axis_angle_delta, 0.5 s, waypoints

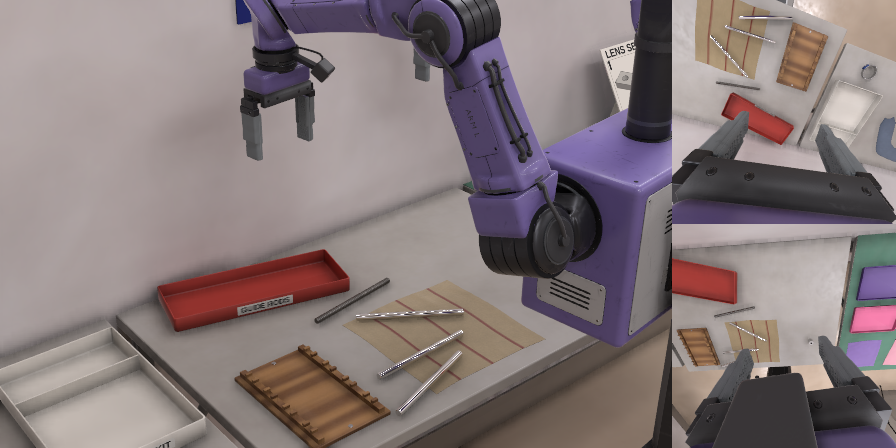R 565 -164 1212, 0 0 -100, 0 -100 0, 94. L 518 276 1211, 0 0 -100, 0 100 0, 94. Base. Camera -582 1209 1815, 64 -61 -46, -70 -72 -2

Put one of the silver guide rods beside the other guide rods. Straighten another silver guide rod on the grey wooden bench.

right position: -1.1 2.1 -1.7; rotation: -0.01 0.00 1.00 3.6
left position: -1.5 -0.6 -2.5; rotation: 0.00 0.00 -1.00 5.6; gripper: 8.8
base: 0.0 0.0 0.0
